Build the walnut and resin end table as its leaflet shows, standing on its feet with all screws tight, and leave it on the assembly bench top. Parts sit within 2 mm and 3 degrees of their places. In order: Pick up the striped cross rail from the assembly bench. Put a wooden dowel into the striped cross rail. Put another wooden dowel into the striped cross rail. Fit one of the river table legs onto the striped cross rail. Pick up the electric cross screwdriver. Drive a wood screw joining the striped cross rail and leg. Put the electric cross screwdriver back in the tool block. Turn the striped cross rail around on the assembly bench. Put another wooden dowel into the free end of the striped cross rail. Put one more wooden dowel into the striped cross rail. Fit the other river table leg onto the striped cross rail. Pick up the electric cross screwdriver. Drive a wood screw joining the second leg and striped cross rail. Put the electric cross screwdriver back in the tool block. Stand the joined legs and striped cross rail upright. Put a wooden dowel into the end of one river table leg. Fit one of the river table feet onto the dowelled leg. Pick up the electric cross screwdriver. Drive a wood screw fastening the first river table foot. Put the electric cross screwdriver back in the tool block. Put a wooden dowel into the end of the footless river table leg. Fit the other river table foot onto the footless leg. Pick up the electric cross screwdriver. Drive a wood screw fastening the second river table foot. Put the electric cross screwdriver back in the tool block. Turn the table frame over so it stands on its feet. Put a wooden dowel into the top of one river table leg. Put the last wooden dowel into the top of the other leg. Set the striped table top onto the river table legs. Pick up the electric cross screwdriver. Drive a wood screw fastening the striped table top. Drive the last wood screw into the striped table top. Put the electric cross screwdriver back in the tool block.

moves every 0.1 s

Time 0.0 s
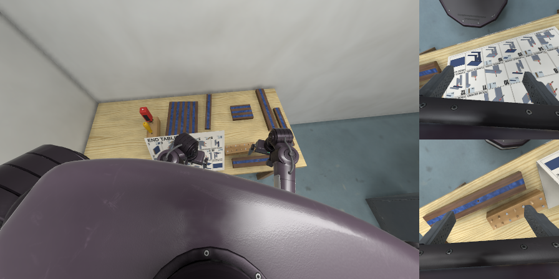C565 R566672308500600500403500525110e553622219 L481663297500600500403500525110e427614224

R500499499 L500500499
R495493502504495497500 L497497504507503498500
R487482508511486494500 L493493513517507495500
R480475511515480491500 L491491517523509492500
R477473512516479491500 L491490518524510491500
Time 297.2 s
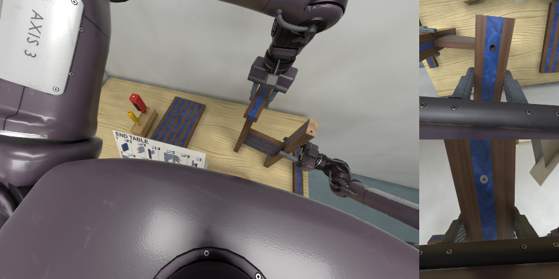C565 R578640310412500548452500412064e625573230 L542593330500600499413500549043e470507311

L495486500501500499500
L486482505
L476486510500501499500
L472492512
L474496512501501499500e482496502
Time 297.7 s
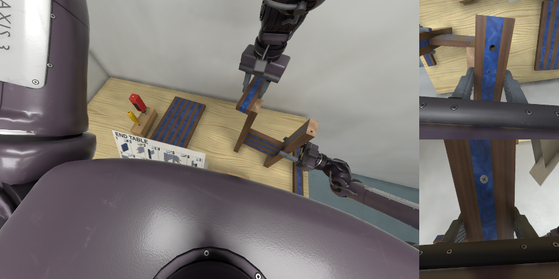C565 R578640310412500548452500412064e625572229 L534588334501600499413501550043e461504312

L479498509e487497501
L485497506e492499501
L491498503e498500501
Le502500500
hold
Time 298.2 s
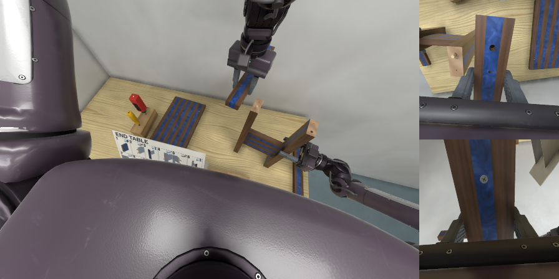C565 R578640309412500548452500412064e625572229 L527587337501600500414501550043e456503312

hold
L505499495
L513500492
L518500490500499500500
L520500489
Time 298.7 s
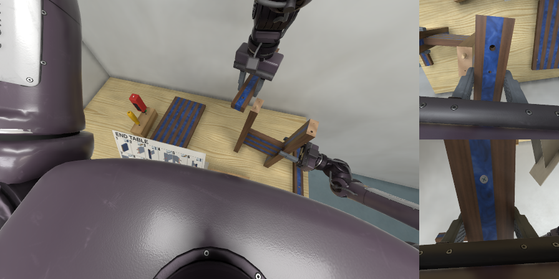C565 R578640309412500548452500412064e625572229 L533588335501600500413501550043e461504312

L519501489
L516501490501499500500
L512500492
L508500494
L504503497
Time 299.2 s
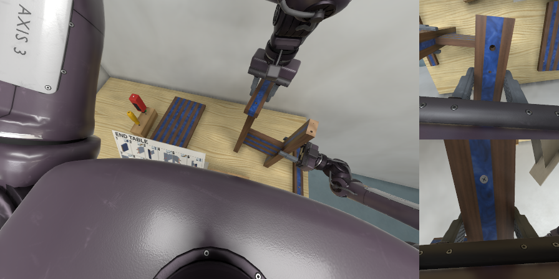C565 R578640310412500548452500412064e625572229 L541589330500600500413500548043e469505310

L500506498
L498505499
L497504499
L498503499
L498503499
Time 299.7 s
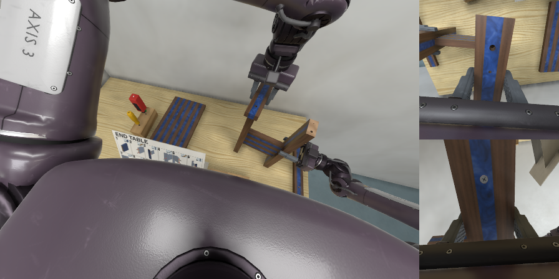C565 R578640310412500548452500412064e625572229 L542592330500600500413500549043e469507311

L498503499e504501499
L498504498e504501499
L498504498e504502500
L498505499
L499506499
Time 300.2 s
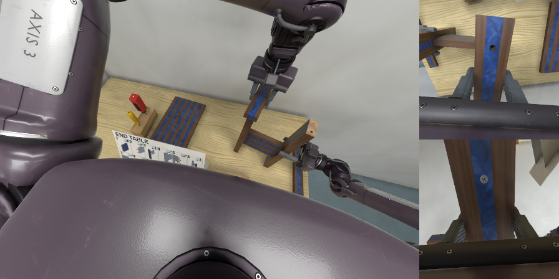C565 R578640310412500548452500412064e625573230 L542593330500600500413500549043e470507311

hold
hold
L499500499
L499495499
L499494500
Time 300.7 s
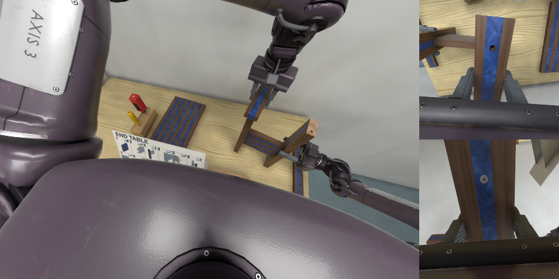C565 R578640310412500548452500412064e625572229 L542593330500600500413500549043e470507311

hold
L498499499
L498501499
L498502499
L498503499
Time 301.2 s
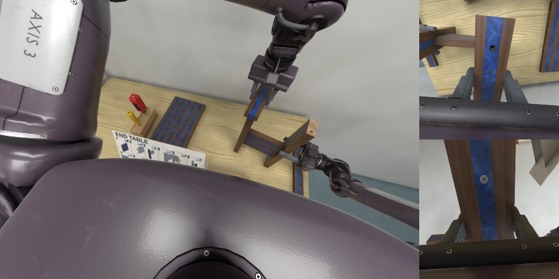C565 R578640310412500548452500412064e625572229 L542593330500600500413500549043e469507311

L498504499
L498505499
L499506499
hold
hold
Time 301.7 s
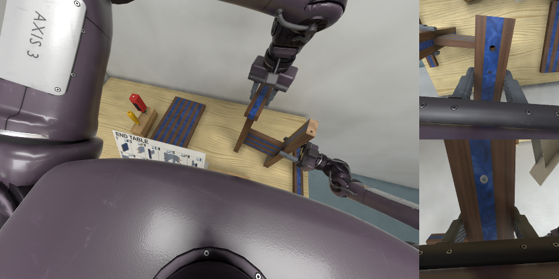C565 R578640310412500548452500412064e625573230 L542594331500600499413501549043e470508312

L497500498
L497495497
L497494498
L497495499
L497499499
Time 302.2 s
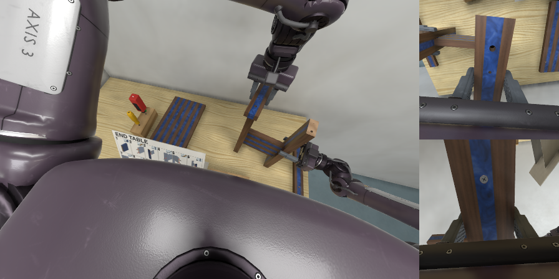C565 R578640310412500548452500412064e625572229 L541592330500600500413500549043e469507311

L498501499
L498502499
L498503499
L498504498
L498505498
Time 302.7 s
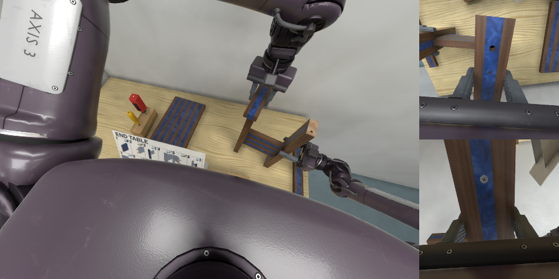C565 R578640310412500548452500412064e625572229 L541593330500600500413501549043e469508312

hold
L499506499
hold
hold
hold
L499500498
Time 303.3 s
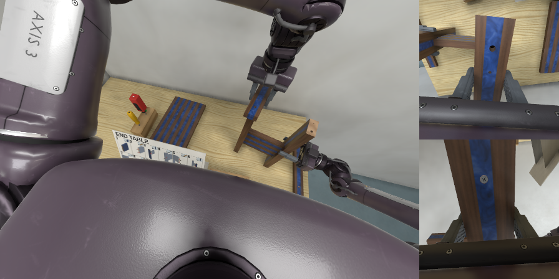C565 R578640310412500548452500412064e625573230 L542593330500600499413501548043e469508312

L500495498
L500494498
L499495498
L498499498
L498501499
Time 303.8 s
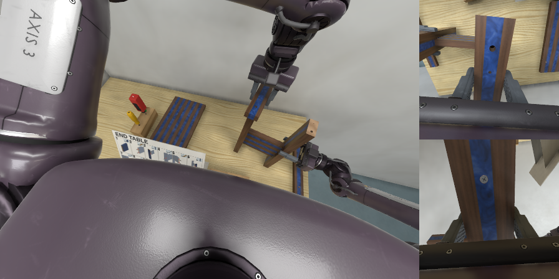C565 R578640310412500548452500412064e625572229 L542593330500600500413500549043e469507311

L499502499
L499503499
L498504499
L498505499
hold
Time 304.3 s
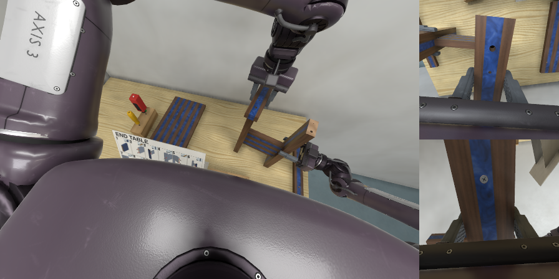C565 R578640310412500548452500412064e625572230 L542594330500600500413501549043e470508312

hold
hold
L498500500e503498498
L498495500
L497494501
hold
